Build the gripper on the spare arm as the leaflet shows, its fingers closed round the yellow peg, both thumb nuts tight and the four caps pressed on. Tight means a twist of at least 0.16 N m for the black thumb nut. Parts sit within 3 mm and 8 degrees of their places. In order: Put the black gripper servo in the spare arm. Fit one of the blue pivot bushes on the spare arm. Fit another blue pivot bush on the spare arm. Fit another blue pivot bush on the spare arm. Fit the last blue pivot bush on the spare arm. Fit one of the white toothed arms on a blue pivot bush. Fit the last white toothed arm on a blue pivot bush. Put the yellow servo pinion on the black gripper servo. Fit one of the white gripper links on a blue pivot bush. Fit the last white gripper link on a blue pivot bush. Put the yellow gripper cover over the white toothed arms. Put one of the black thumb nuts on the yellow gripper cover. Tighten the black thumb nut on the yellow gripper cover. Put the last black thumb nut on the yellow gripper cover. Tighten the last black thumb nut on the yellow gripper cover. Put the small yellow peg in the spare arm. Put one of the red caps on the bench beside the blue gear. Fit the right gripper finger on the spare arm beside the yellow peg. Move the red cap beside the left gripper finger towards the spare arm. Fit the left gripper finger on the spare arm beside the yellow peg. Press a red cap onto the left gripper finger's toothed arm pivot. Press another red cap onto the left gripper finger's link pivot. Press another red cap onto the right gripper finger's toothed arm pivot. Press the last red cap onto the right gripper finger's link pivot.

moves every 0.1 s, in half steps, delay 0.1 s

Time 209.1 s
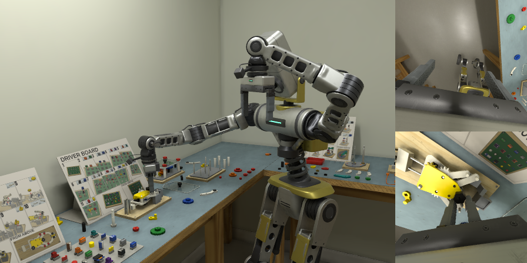C511 R446648639505600502484499599021e495596687 L546552533499600500450500587110e607530518

hold
hold
hold
hold
R492504498499510502500
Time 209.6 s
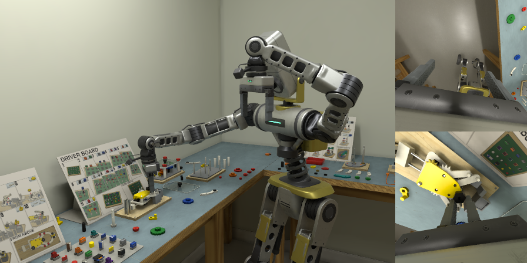C511 R446648640505600502470499596021e495595688 L546552533500600500450500587110e607530518

R492504498499520502500
R492504498499524502500
R492504498499526502500
R492504500499526502500
R492504500499526504500
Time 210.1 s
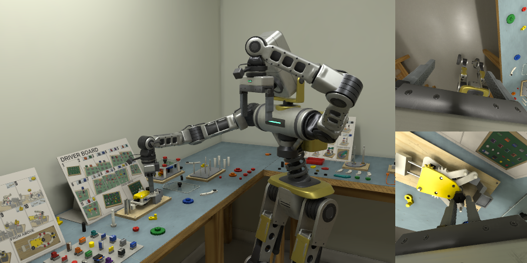C511 R446648639506600501490500600020e495596688 L546552533500600500450500587110e607530518

R491504502501520504500
R489504503501514504500
R489504503501512502500
R488504505501512502500
R498502501500498500500
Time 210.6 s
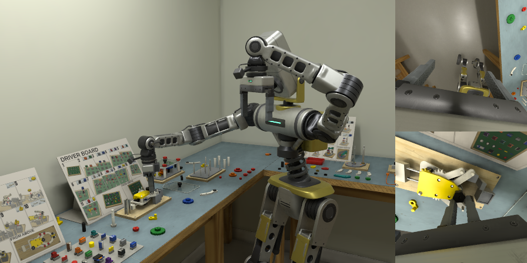C511 R446648639507600501498499600020e495596688 L546552533500600500450500587110e607530518

hold
hold
hold
hold
R496502501499502502514
hold
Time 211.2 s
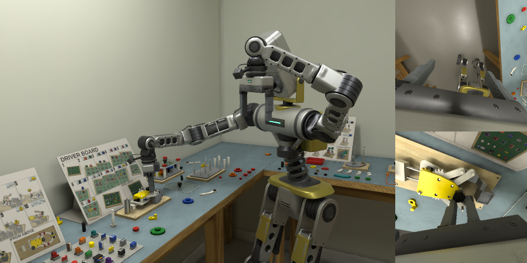C511 R446648639507600501496500600020e496596688 L545552533500600500450500587110e607530518

R496502499
hold
hold
hold
R497494497500502500506
R497488497499500502500
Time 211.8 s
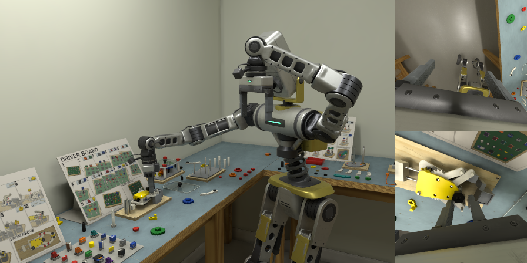C511 R446648639507600501496499600035e495596688 L545552533500600500450500587110e607530518

R494490498499490504500
R489496501498478506500
R487500501498468506500
R486502498498466506500
R486504498498468506500
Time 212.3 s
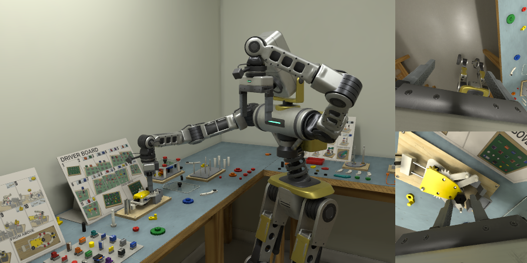C511 R444647639502600501474500597039e495595688 L545552533500600500450500587110e607530518

R488504499498472506500
R492502500499484504500
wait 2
R500500500500500500500
hold
R502498501
R502496499501498498461
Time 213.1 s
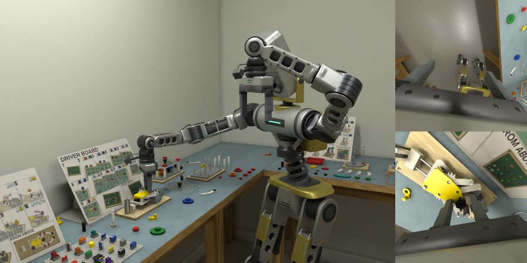C511 R442647639499600500461500592039e495594688 L545552533500600500450500587110e607530518

hold
hold
hold
hold
R500498500498506499500
R498498499498514499500
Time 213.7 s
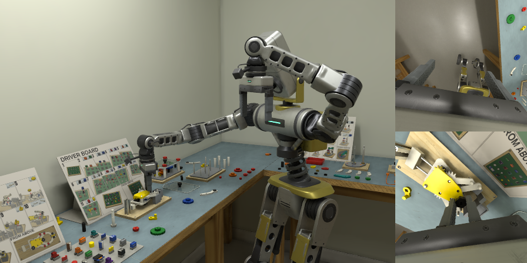C511 R442647639500600500462500592023e495594688 L545552533500600500450500587110e607530518

R498498499500516500500
R498498499500514500500
R498498499500514500500
R498498499500514500500
R500498500499510502500
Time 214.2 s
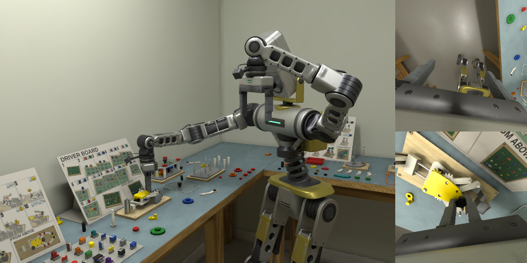C511 R442647639500600500475500597023e495595688 L545552533500600500450500587110e607530518

hold
hold
R498498499500500500500
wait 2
R498498499500520500500
R498500499500538500500
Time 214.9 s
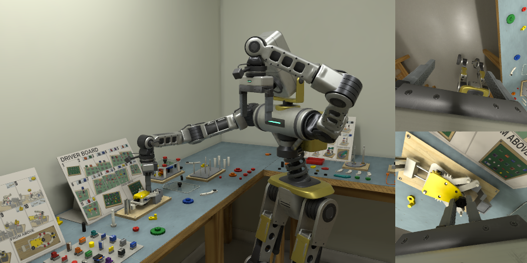C511 R442647639500600500483500598023e495595688 L545552533500600500450500587110e607530518

R498498499500544500500
R498498499500544500500
R498498499500544500500
R496498499500546500500
R497498497500546500500
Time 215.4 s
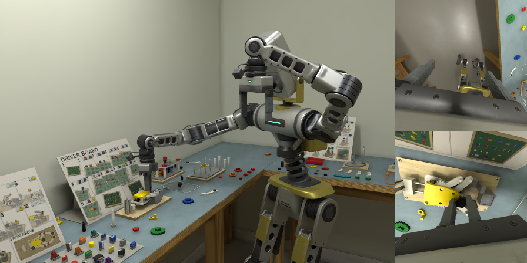C511 R442647639500600500524500597023e495596687 L545552533500600500450500587110e607530518

R497498497499544502500
R496498499499544502500
R496498499499546502500
R496498499499546502500
R496498499499544502500
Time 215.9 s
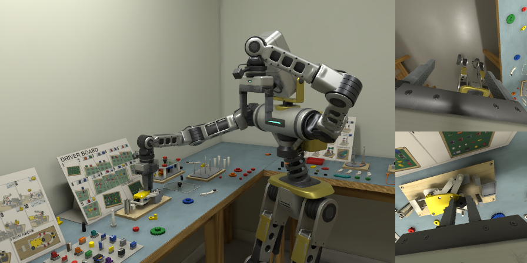C511 R442647639500600500559500581023e496597687 L545552533500600500450500587110e607530518

R496498499499544502500
R496498499500546500500
R496498499500546500500
R496500499501544502500
R498500499501544502500
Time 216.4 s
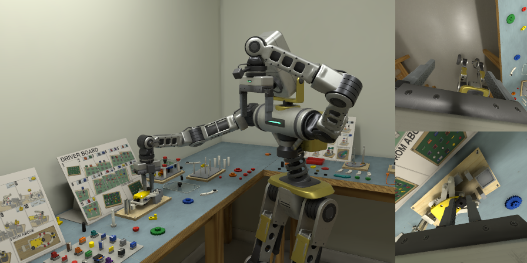C511 R442647639500600500587500549023e496598686 L545552533500600500450500587110e607530518

R498498499500546500500
R498498499500546500500
R498498499499544502500
R498498499500544500500
R498498499500546500500
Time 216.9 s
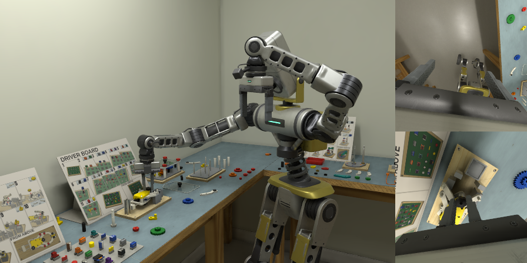C511 R442647639500600500600500509023e496599686 L545552533500600500450500587110e607530518

R498498499499546502500e504510495
R498498499500544500500
R498498499500544500500
R498498499499542502500
R498498499500526500500
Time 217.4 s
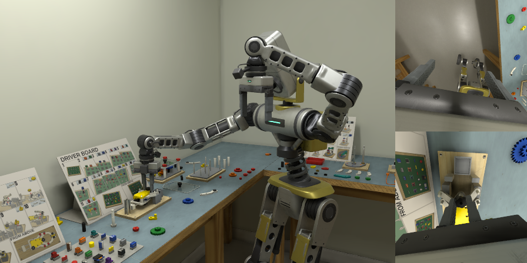C511 R442647639500600500595500467023e497601685 L545552533500600500450500587110e607530518

hold
R498498499499502502500
hold
hold
R498498499500500500515
R498498499500500500510
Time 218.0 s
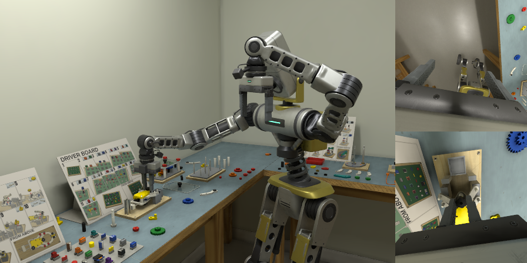C511 R442647639500600500592500460034e497601684 L545552533500600500450500587110e607530518

hold
hold
R500500500499492502500
R500500500499458502500
R502502501500420500500
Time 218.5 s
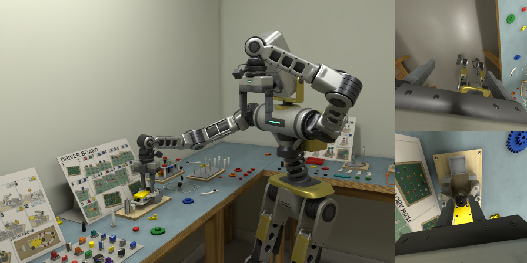C511 R442647639499600500594500467033e497601685 L545552533500600500450500587110e607530518

R502500501500404500500
R499500502502402501500
R500500500502402501500
R500500500500402500500
R500500500500400500500
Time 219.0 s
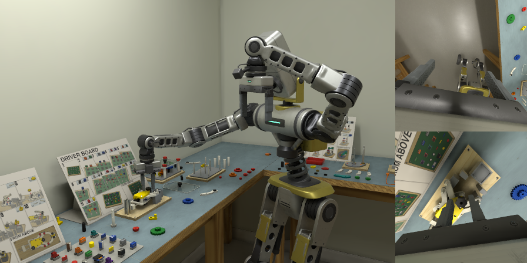C511 R442647639500600500584500554033e496597687 L545552533500600500450500587110e607530518

R500502500500400500500
R500500500500402500500
R500498500500402500500
R500500500500400500500
R498500499500400500500
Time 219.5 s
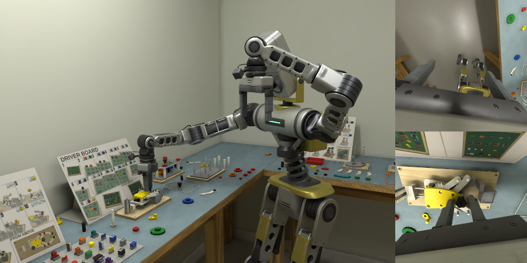C511 R442647639500600500495500600033e495595688 L545552533500600500450500587110e607530518

R498498499500402500500
R500498500500402500500
R502498501500400500500
R500498500500400500500
R500500500500402500500
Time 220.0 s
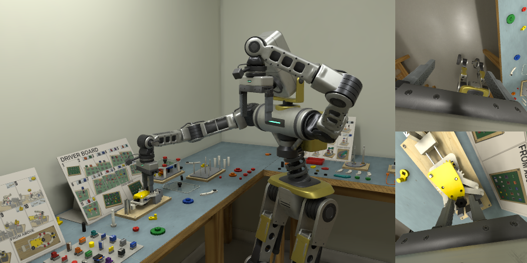C511 R442646639500600500415500553033e494592689 L545552533500600500450500587110e607530518

R500502500500402500500e500500500
R500500500500402500500
R502500501501400498500
R500500500500400500500
R500500500500408500500
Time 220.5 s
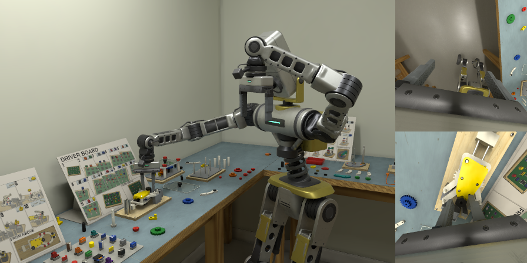C511 R442647639500600500404500471033e494591689 L545552533500600500450500587110e607530518

R500500500500444500500
R500500500500482500500
hold
R500500500500500500467
hold
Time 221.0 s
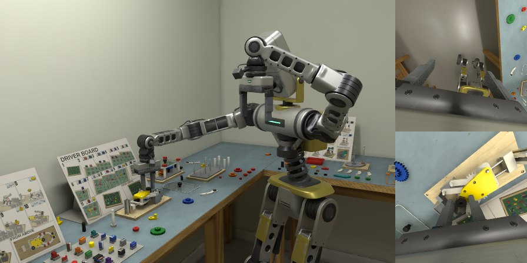C511 R442647639500600500420500440033e494590689 L545552533500600500450500587110e607530518

hold
hold
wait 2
R500500500500520500500
R498500499500538500500
R498500499500544500500
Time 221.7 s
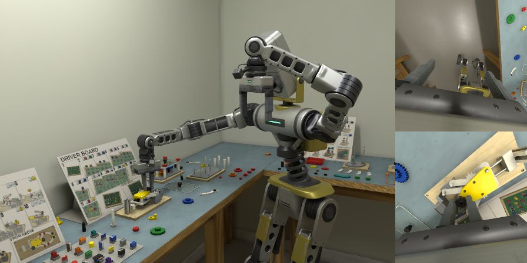C511 R442647639500600500412500452024e494590689 L545552533500600500450500587110e607530518

R498500499500546500500
R498500499500546500500
R498500499500546500500
R498500499500546500500
R498500499500544500500
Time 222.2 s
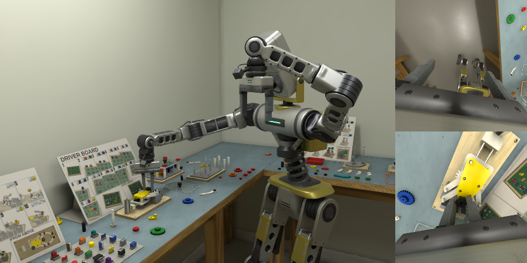C511 R442647639500600500400500494024e494591689 L545552533500600500450500587110e607530518

R498500501500544500500
R498500501500546500500
R498500501500546500500
R498500499500546500500
R500500500500546500500
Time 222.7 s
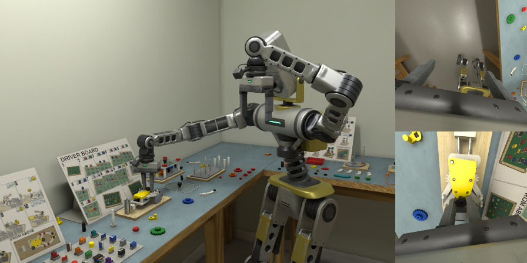C511 R442647639500600500405500532024e494592689 L545552533500600500450500587110e607530518

R500500500500544500500
R500500500500534500500
R500500500500522500500
R500500500500518500500
R498500499500516500500
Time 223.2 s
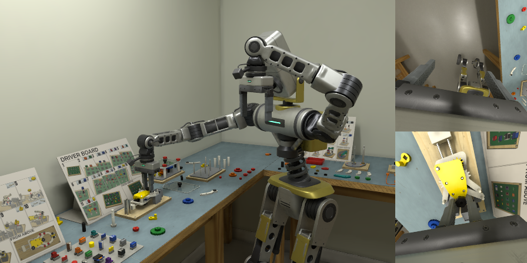C511 R442647639500600500420500559024e494592689 L545552533500600500450500587110e607530518

R498500499500514500500
R498500499500518500500
R498500501500528500500
R499502502500540500500
R499500502500544500500
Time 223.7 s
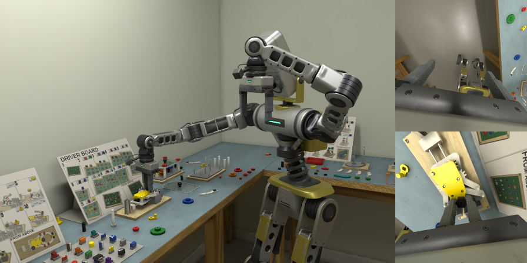C511 R442647639500600500437501578023e494593688 L545552533500600500450500587110e607530518

R500500500500544500500
R500500500500494500500
hold
hold
hold
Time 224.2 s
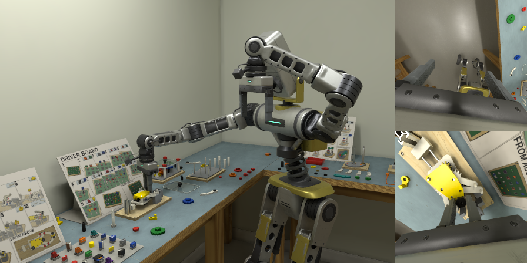C511 R442647639501600499442501582023e494593688 L545552533500600500450500587110e607530518

hold
R500500500500504500500
R500500500500508500500
R500500500500512500500
R500500500500512500500
R500500500500510500500
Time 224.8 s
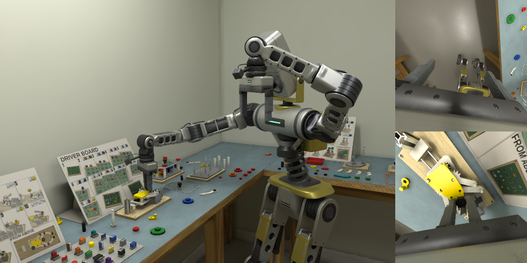C511 R442647639500600499447501585023e495593688 L545552533500600500450500587110e607530518

hold
hold
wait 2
R500500500500502500515
R500500500500500500510
R500500500500500500500
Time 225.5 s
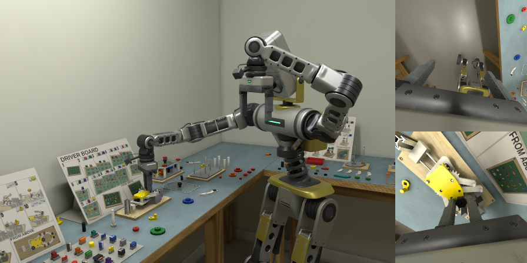C511 R442647639500600500449500586038e495593688 L545552533500600500450500587110e607530518

hold
hold
hold
R501478502 L504516487500490500460e513500497
R504454507500498500500 L506536471500478500460e527502493
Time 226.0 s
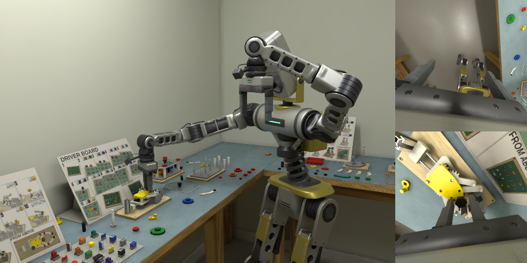C511 R442643639500600500449501586033e494592689 L546555531500600500445500584074e609530518

R522432517500492500500 L510560449500460500460e539510488
R544418529500488500500 L511582432500442500469e540524482
R554416536500486500500 L511590430500432500500e535536479
R558420537501484498500 L512586437500428500500e531536480
R558422537501482498500e515458558 L510576441499426502500
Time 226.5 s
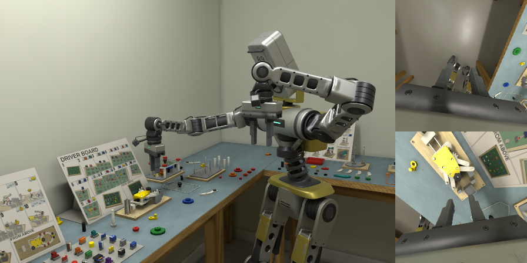C511 R453624647500600500440500580033e496586702 L548575515500600500411500545039e618537513

R560420540501482498500e517446559 L510570441500426500500
R561420542501482498500e521446558 L508568442500428500500
R563422543501482498500e523448552 L506568441498428499500
R564424545501482498500e526458547 L507568440498426499500
R562426545501482498500e527464545 L509570438500426500500
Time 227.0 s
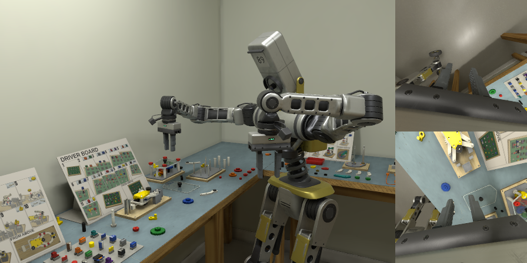C511 R470602658499600500427500568033e502572718 L551594499501600500403501475039e622545510

R557432541501486498500e525468536 L509568440499428502500e503530488
R550440535501490498500e523472527 L509566440498428501500
R537456523501492498500e519472522 L509568440498426499500e496538491
R525472515e515476514 L509574438500426500500e492538492
R512486508501498498500 L511580432499428502500e485528494
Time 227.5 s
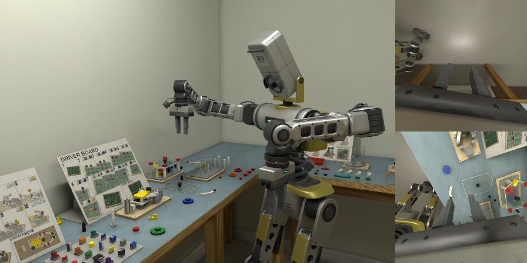C511 R482587667500600500421500561033e509564726 L554616480500600501449501414039e621554507

L509580432498432501500
L507572440500442500500
L506562450500454500500
L504544464498470501500
L505526476498482501500
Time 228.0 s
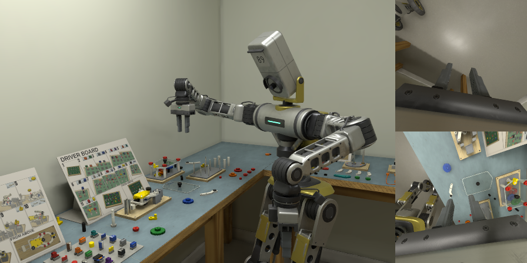C511 R482587667500600500421500561033e509564726 L556632467500600500489500401039e614561506

L501510488
L499504498
L498500501500500500500
hold
hold
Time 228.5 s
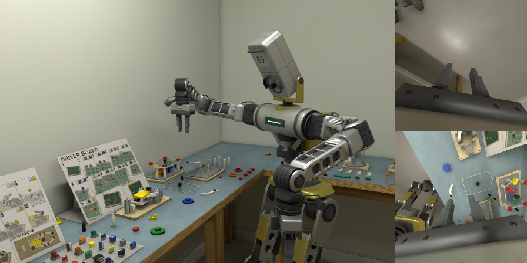C511 R482587667500600500421500561033e509564726 L556634465500600500493500400039e613562506

B498500495
B496500485
B493500474
B490500464
B486501455
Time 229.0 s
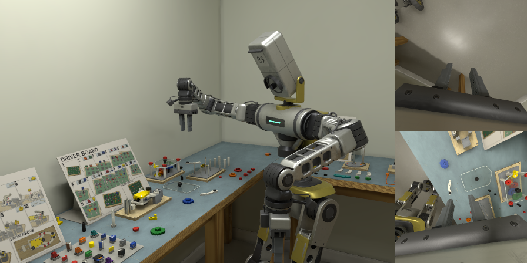C511 R488587677500600500425500566033e518564734 L546634470500600500486500401039e606562507

R501500502 L499500502 B484501447
L499500502 B482501440
L498500501500502500500 B481501434
B480501429
B478502425
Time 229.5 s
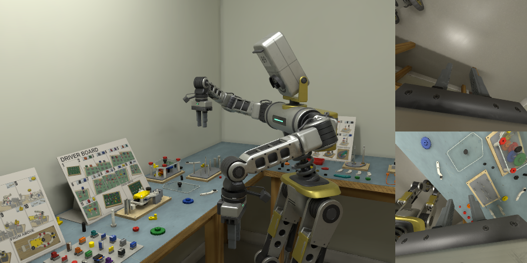C511 R510587707500600500443500582033e554564755 L518634493500600500462500408039e584562514

R502500501 B477502423
B478502423
L500500500 B478501424
R498500499 B479501426
B480501429
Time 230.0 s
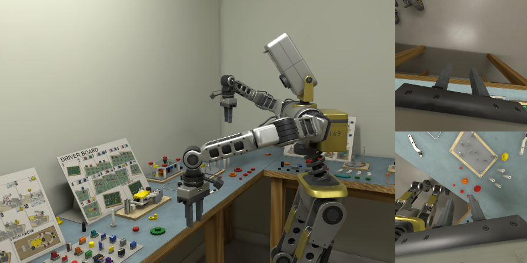C511 R548587736500600500470500595033e603564769 L491634529500600500436500423039e562562530

B481502434
B482501441
L501500498 B485501449
R498500499 B488500457
B490500466
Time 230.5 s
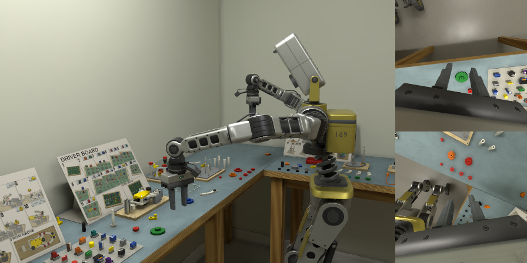C511 R579587749500600500491500600033e641564769 L480634559500600500421500439039e548562545

L499500498 B493500476
L501500498 B496500486
R496500499 L501502496500498500500 B499500494
B502500493
B505500485
